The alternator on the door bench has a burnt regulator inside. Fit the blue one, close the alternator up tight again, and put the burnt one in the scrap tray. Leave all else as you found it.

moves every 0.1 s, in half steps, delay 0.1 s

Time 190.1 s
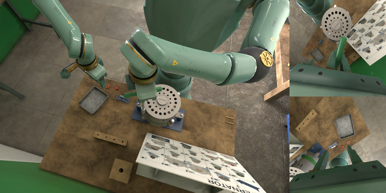C566 R453651333499600499422500563058e413578390 L500621300498600498524499403014e568588312

hold
L501498502500500500500
L503500501
L503504501
L503506501
L501506502500488500500
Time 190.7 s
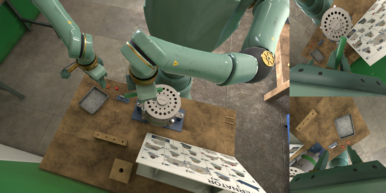C566 R453651333499600499422500563058e413578390 L501622300498600498523499403014e569588312

L501504502500450500500
L501500502500414500500
L501498502500396500500
L501498502500392500500
L499498503500394500500
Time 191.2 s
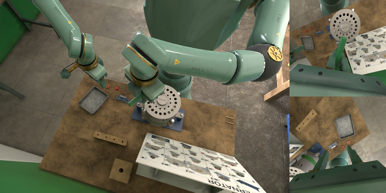C566 R453651333499600499422500563058e413578390 L503623301499600497575499434014e571584311

L499498503499394498500
L498496501500392500500
L500496500500394500500
L500496500500394500500
L500496500500394500500
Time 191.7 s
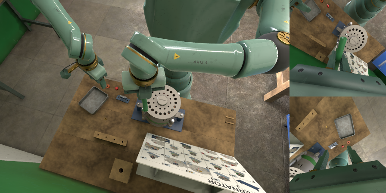C566 R453651333499600499422500563058e413578390 L503623305502600498597498525014e572575311

L500496500500394500500
L501496502499394498500
L501496502499392498500
L501496502499394498500
L501498502500394500500
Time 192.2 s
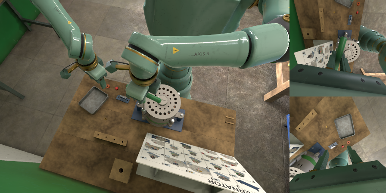C566 R453651333499600499422500563058e413578390 L501623307503600501535498594014e572566312

L501498502500392500500
L501498502499394498500
L500498500499394498500
L502498499500394500500e496482509
L502496499500394500500e499496503
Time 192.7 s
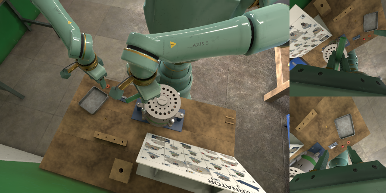C566 R453651333499600499422500563058e413578390 L498623306501600503442498582014e570558316

L502496499500394500500e499504498
L502496499500394500500e502502499
L503496501500394500500e499502498
L503498501500394500500e503498501
L503498501500394500500e500498500
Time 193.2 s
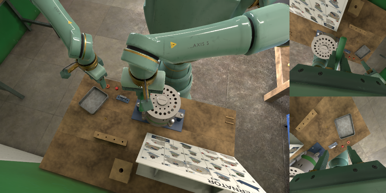C566 R453651333499600499422500563058e413578390 L496622303498600503400498499014e570558316

L501498502500406500500
L501498502500446500500
L501498502500480500500
hold
hold
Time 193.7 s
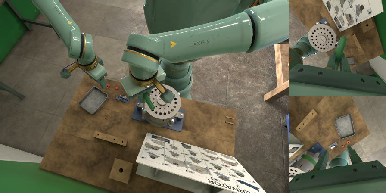C566 R453651333499600499422500563058e413578390 L497623302497600501415498448014e570556317

hold
L501488502
L502478503500508500500
L501466502500546500500
L501460502500588500500
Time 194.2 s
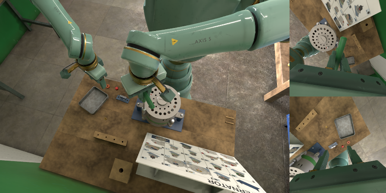C566 R453651333499600499422500563058e413578390 L497620302497600502412498453014e570555317

L503460498500608500500
L506464498500612500500
L513476499500612500500
L519488497499612498500
L523496495500612500500
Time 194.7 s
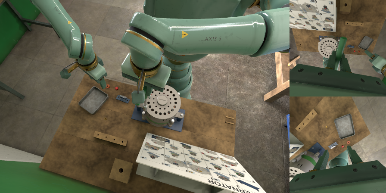C566 R453651333499600499422500563058e413578390 L499612305499600503412498547014e573560314

L524498497500612500500
L527498495500614500500
L527500495499614498500
L527500495500612500500
L528500496500610500500
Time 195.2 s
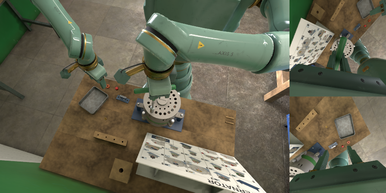C566 R453651333499600499422500563058e413578390 L508612305502600502494498600014e579569309

L528500496500612500500e516546488
L528500496499612498500e511548491
L526500496499612498500e515536493
L526498496500612500500e520514494
L527498495500612500500e525502494
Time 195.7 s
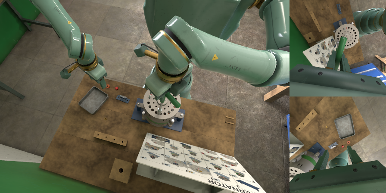C566 R453651333499600499422500563058e413578390 L518612302503600499582499557014e584580306

L527496495500612500500e527496495
L528496496500612500500e525494494
L528496496500612500500e527494495
L527496495500614500500e526496496
L528498492500612500500e528496496
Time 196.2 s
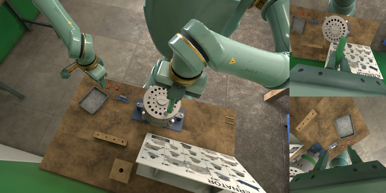C566 R453651333499600499422500563058e413578390 L526611297500600497592499461014e591580304

L526498493500614500500e524498497
L528498492500612500500e524500497
L525498494500606500500e522498498
L523500495500594500500e525498498
L518498498500570500500e516498499
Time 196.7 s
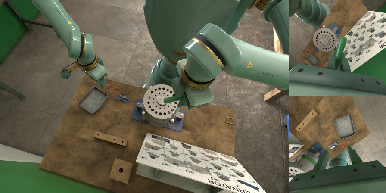C566 R453651333499600499422500563058e413578390 L530611293498600498518499402014e597580303

L513498499500544500500e509502499
L506498501500522500500e504502500
hold
hold
hold
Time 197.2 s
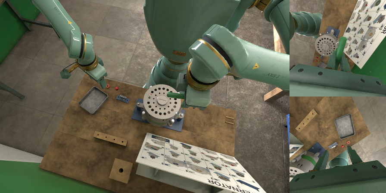C566 R453651333499600499422500563058e413578390 L531611293497600499489499401014e600580303

hold
L498506501500506500500
L496516500500512500500
L496526500500516500500
L496528500500516500500
L497530502500512500500
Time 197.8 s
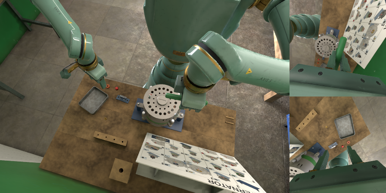C566 R453651333499600499422500563058e413578390 L530616293497600499481499402014e599584303

L498530504498508501500
L499522503
L500512500500502500500
L500504500
hold
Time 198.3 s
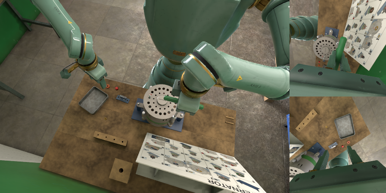C566 R453651333499600499422500563058e413578390 L529622293497600499475498403014e599590303

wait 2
L501500502
L503504501
L503506501
L501508502
L501506502500476500500
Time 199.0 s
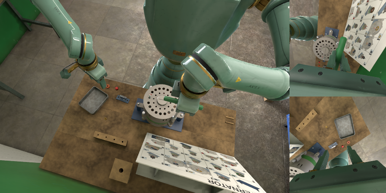C566 R453651333499600499422500563058e413578390 L529623293497600499476498403014e599591303

L501504502500434500500
L501500502500404500500
L501498502500394500500
L501498502502394499500
L500496500502392499500
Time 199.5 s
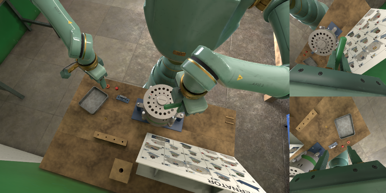C566 R453651333499600499422500563058e413578390 L532624293498600497534498406014e601586303

L499496503500392500500e506464501
L499496503500392500500
L499496503500394500500
L500496500502392499500
L500496500500392500500
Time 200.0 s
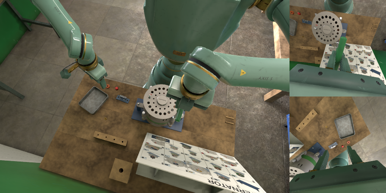C566 R453651333499600499422500563058e413578390 L534624295501600497597499475014e602576303

L498496501500394500500
L499496503500394500500
L500496500500392500500
L500496500500390500500
L500496500500392500500
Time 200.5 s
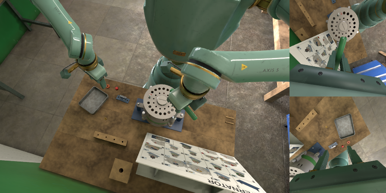C566 R453651333499600499422500563058e413578390 L533624298502600500575498566014e602566305

L501496502499394498500
L501496502499394498500
L500498500500392500500
L500498500500392500500
L500498500500392500500e482456521
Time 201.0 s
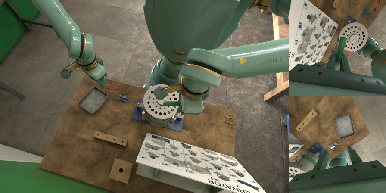C566 R453651333499600499422500563058e413578390 L530624299502600502486498599014e600556309

L501496502500392500500
L501496502499392498500e484472515
L501496502499394498500e494490506
L503496501500392500500e500500500
L503496501500392500500e500500500
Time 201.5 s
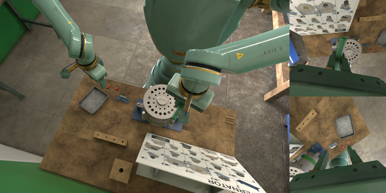C566 R453651333499600499422500563058e413578390 L527624297499600503410498544014e597548313

L501496502500392500500e500500500
L501496502500392500500e498498501
L503496501500394500500e497496502
L503496501502392499500
L501494502500416500500
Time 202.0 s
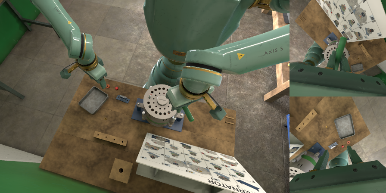C566 R453651333499600499422500563058e413578390 L527624294497600501413498451014e597548313

L502490503500458500500
L502484503500488500500
L501488502500516500500
L500494500500560500500
L498498501500596500500
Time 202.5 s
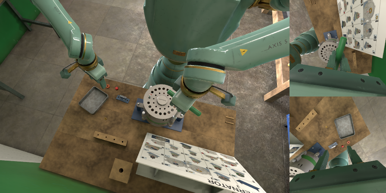C566 R453650333499600499422500563058e413578390 L528622293497600501435498424014e596544315

L500498500500610500500
L500498500500612500500
L501500502500612500500
L499500503500614500500
L499498503500614500500
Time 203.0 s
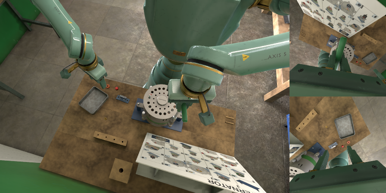C566 R453651333499600499422500563058e413578390 L527622296498600503400498509014e600554309

L498498501500614500500
L501498502500612500500
L501500502500612500500
L499500503498614501500
L499500503500612500500
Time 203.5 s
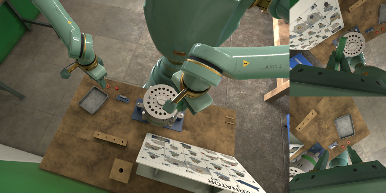C566 R453651333499600499422500563058e413578390 L529622299501600503457498590014e602566305

L501498502500614500500
L501498502500614500500
L501498502498614501500
L499498503498614501500
L499498503500614500500
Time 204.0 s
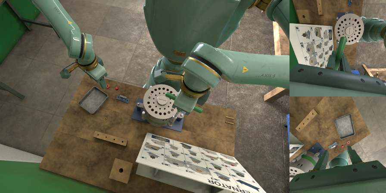C566 R453651333499600499422500563058e413578390 L532622299503600500555498583014e602576303

L501498502500614500500
L500500500500612500500
L501500502498614501500
L503500501498616501500
L503498501500614500500
